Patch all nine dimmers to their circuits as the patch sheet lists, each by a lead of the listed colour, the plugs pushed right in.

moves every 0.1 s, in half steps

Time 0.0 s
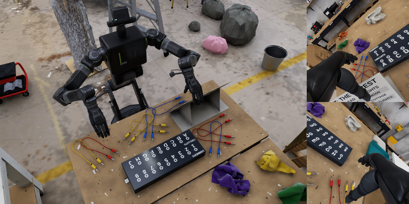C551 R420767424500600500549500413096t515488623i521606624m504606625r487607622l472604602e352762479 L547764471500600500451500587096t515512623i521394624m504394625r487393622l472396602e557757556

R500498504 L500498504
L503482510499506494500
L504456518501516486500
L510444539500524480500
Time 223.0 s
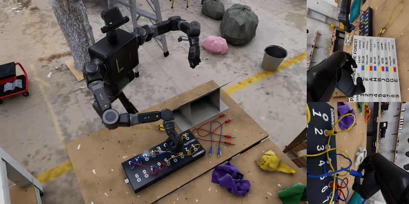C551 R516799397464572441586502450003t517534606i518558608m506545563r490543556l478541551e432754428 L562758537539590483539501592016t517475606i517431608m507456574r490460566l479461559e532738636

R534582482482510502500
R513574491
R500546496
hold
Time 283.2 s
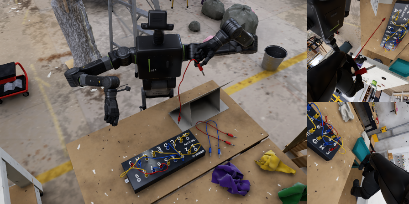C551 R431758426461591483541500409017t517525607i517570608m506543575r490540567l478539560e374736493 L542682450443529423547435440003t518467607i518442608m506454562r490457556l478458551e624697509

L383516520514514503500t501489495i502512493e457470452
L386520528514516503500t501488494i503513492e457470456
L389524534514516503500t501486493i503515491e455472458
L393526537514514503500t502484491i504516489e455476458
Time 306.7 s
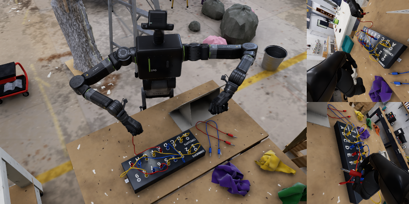C551 R461794426494598482595500468002t517534606i518558608m506544563r490542556l478542551e379748487 L582758436514591460595500532017t517475606i517431607m507457575r490459566l478461560e637724527

R497490398471524511500e532506460
R501494397471524513500
R505496395469526515500
R507500395469526515500
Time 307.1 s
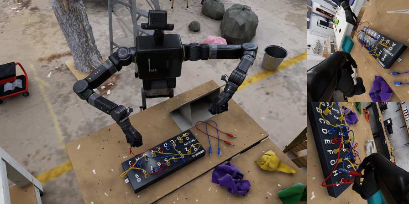C551 R461792404481592465588501453002t517534606i518558608m506544563r490542556l478542551e387750478 L582758436514591460595500532017t517475606i517431607m507457575r490459566l478461560e637724527

R509504396472524517500
R509506398474524519500
R509512398474524519500
R508522403474524521500
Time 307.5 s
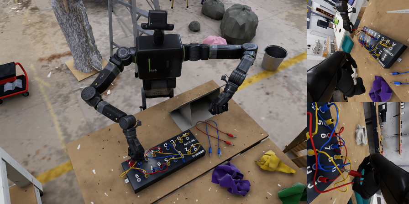C551 R462793382464581455578500438002t517534606i518558608m507544563r490542556l478542551e400754468 L582758436514591460595500532017t517475606i517431607m507457575r490459566l478461560e637724527

R507544415474524521500
R507564433478522520500e579536471
R504578457485514514500e561536486
R500572478
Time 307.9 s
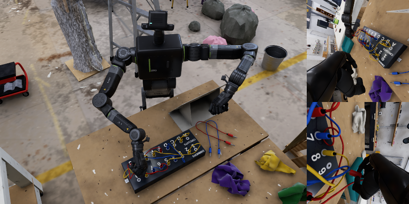C551 R463804367447569451569500427002t517534606i518558608m506544563r490542556l478542551e415760462 L582759436513591460595500532017t517475606i517431607m507457575r490459566l478461560e637724527

R497552494
hold
hold
hold
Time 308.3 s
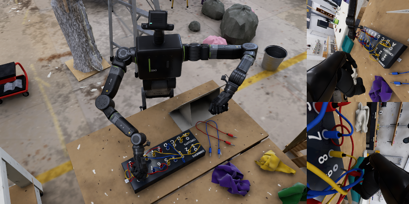C551 R463810366447568450568500427002t517534606i518558608m506544563r490542556l478542551e418763463 L582758436513591460595500532017t517475606i517431607m507457575r490459566l478461560e637724527

hold
hold
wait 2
R501500508498500502500
R505504512496500504500
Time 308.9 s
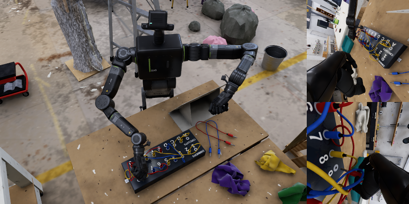C551 R464811367446567450569500427002t517534606i518558608m506544563r490542556l478542551e418763463 L582758436513591460595500532017t517475606i517431607m507457575r490459566l478461560e637724527

R503512512
R501518506
R498516502
R498512500
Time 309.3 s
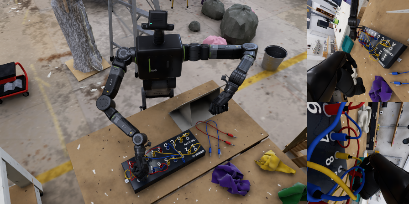C551 R464814367445567449568500427002t517534606i518558608m506544563r490542556l478542551e418765463 L582758436513591460595500532017t517475606i517431607m507457575r490459566l478461560e637724527

R496504498
R493502495500500500500
R493498493
R493498493
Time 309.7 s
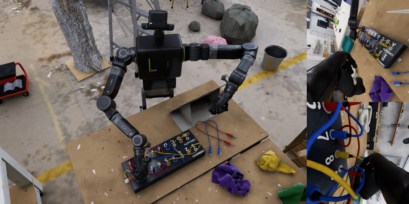C551 R463814366445567449568501427002t517534606i518558608m506544563r490542556l478542551e419765463 L582758436513591460595500532017t517475606i517431607m507457575r490459566l478461560e637724527

R496500496
R496506500
R498508502
R500506504
